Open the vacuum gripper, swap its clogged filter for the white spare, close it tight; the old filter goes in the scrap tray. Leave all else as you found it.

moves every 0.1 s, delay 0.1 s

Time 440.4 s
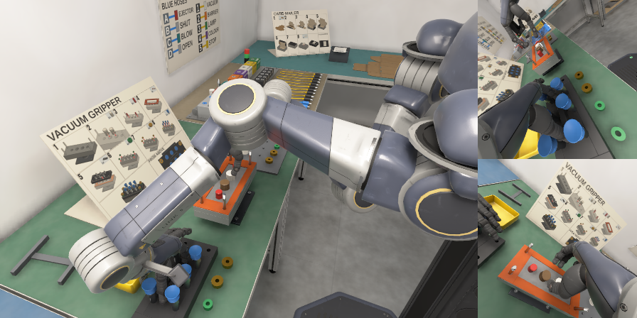C535 R491618406500600501406499534034t515522624i524571625m506571626r490540566l479539560e572619388 L466642344504600502471503404096t517501625i520409626m505347602r482355597l462377585e502556361

hold
hold
R502500502
hold
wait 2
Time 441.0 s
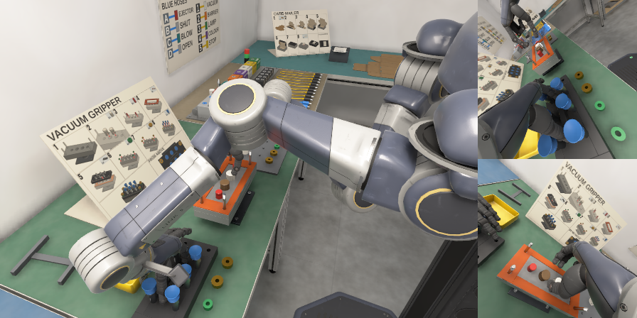C535 R491618406500600501406499534034t515522624i524571625m506571626r490540566l479539560e572620388 L466642344504600502471503404096t517501625i520409626m505347602r482355597l462377585e502556361

R501505499
R501511499
R501514499
R500513499
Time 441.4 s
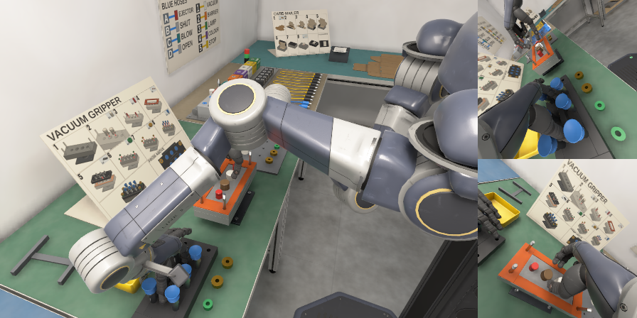C535 R491621406500600501406500534034t515522624i524571625m506571626r490540566l479539560e573621389 L466642344504600502471503404096t517501625i520409626m505347602r482355597l462377585e502556361

R500512500
R501511500
R501510500
R501509500
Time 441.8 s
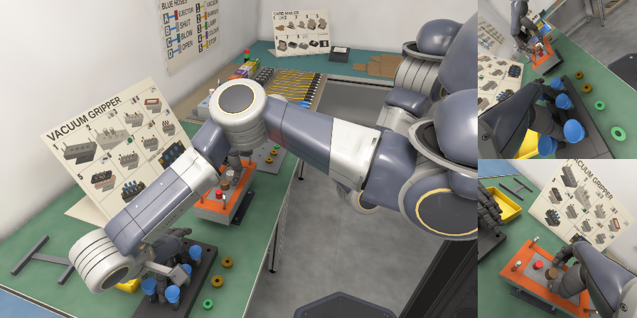C535 R491627405500600501406500534034t515522624i524571625m506571626r490540566l479539560e576623390 L466642344504600502471503404096t517501625i520409626m505347602r482355597l462377585e502556361

R502505500
R502501500
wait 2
Rt500505500i500496500m500494500
hold
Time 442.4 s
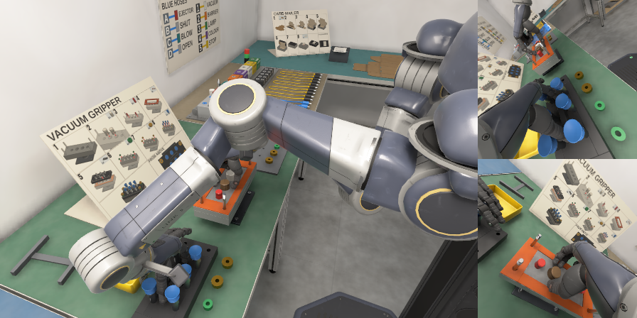C535 R491629405500600501406499534034t515522624i524571625m506571626r490540566l479539560e578624391 L466642344504600502471503404096t517501625i520409626m505347602r482355597l462377585e502556361

Rt500505500i500496500m500494499
Rt500504500i500496500m500494499
Rt500504500i500496500
Rt500499500i500496500m500501500
